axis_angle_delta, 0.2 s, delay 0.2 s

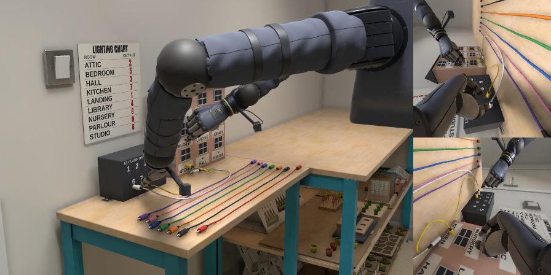R 651 -22 907, 78 3 -63, -4 100 0, 2, tips 15 34 125, 16 60 125, 6 43 74, -10 40 66, -22 39 60. L 607 228 842, 77 -4 -64, -6 99 -14, 4, tips 15 -33 124, 16 -61 125, 7 -44 73, -10 -41 64, -21 -39 59. Base. Camera -183 1057 1199, 57 -79 -21, -81 -58 -1

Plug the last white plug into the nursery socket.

right position: 0.0 0.0 0.0; gripper: 0.2; thumb: 0.0 0.0 0.0; index: 0.0 0.0 0.0; middle: 0.0 0.0 0.0; ring: 0.0 0.0 0.0; little: 0.0 0.0 0.0
left position: -1.8 0.3 1.1; rotation: 0.95 0.08 0.32 3.2; gripper: 0.5; thumb: 0.0 0.1 0.0; index: -0.1 0.0 0.0; middle: 0.0 0.0 0.1; ring: 0.0 0.0 0.2; little: 0.0 0.0 0.0
base: 0.0 0.0 0.0
